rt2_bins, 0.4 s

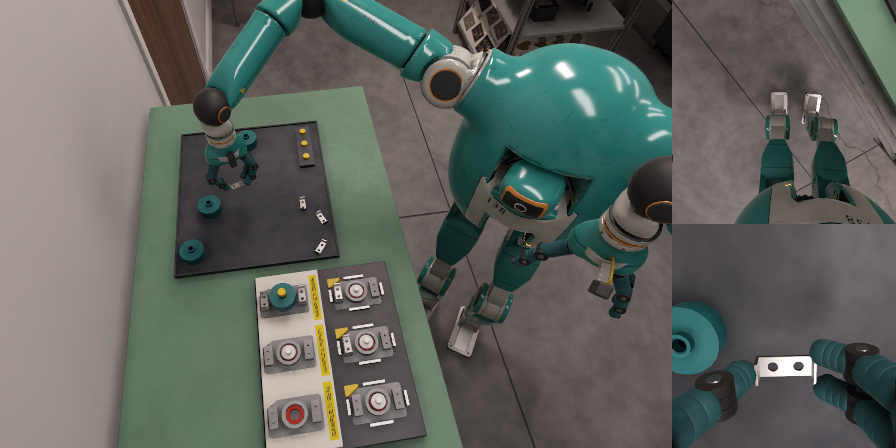R 334 -609 83, 0 0 -100, -86 51 0, 31, tips 0 -25 146, 12 23 147, -12 25 146. L 363 85 307, 0 0 -100, 0 -100 0, 126, tips 0 75 145, 12 -74 147, -12 -74 147. Base. Camera 779 -90 916, -47 -26 -85, -49 87 1

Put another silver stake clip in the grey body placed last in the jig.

0 157 194 135 128 128 166 222 128 128 128 128 128 128 128 128 128 128 128 128 128 128 128 0 128 128 128 128 128 128 128 128 128 128 128 128
